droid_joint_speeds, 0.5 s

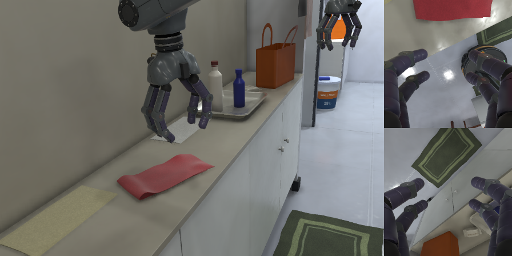R joints 95 30 -83 96 96 -99 -23, 644 -39 1123, 0 0 -100, 0 100 0, 79, tips 22 -49 176, 22 49 176, -22 49 176, -22 -49 176. L joints 49 134 -76 98 -60 71 -110, 267 703 1048, 4 -7 -100, 31 -95 8, 70, tips 22 44 176, 22 -44 176, -22 -44 176, -22 44 176. Torso joints 676. Camera -434 884 1320, 89 -26 -36, -31 -95 -7

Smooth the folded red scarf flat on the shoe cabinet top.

[0.00, -0.01, 0.00, -0.01, 0.00, 0.00, 0.00, 0.47, 0.000, 0.000, 0.000, 0.000, 0.000, 0.000, 0.000, 0.000, 0.000, 0.000, 0.000, 0.000, 0.47, 0.42, -0.04, 0.42, -0.32, 0.28, 0.11, 0.54, 0.000, 0.000, 0.000, 0.000, 0.000, 0.000, 0.000, 0.000, 0.000, 0.000, 0.000, 0.000, 0.000]
